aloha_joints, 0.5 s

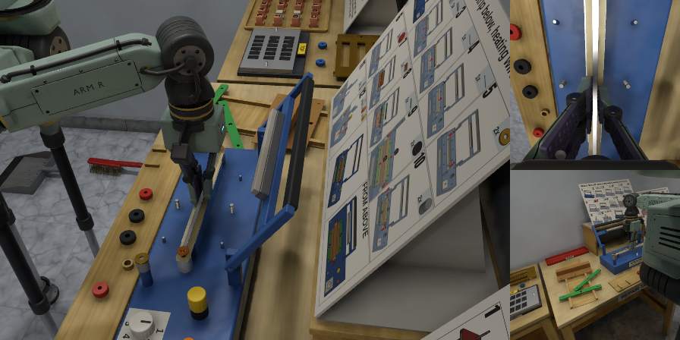R joints 89 102 -77 113 106 -98 -63, 600 -227 109, 0 -1 -100, 100 -1 0, 5. Torso joints 600. Base. Camera 793 -822 660, -13 76 -64, 99 14 -4
[1.555, 1.776, -1.343, 1.967, 1.845, -1.703, -1.108, 0.04, 0.600, 0.000, 0.000, 0.000]

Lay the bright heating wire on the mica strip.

[1.555, 1.771, -1.348, 1.970, 1.839, -1.700, -1.107, 0.00, 0.600, 0.000, 0.000, 0.000]
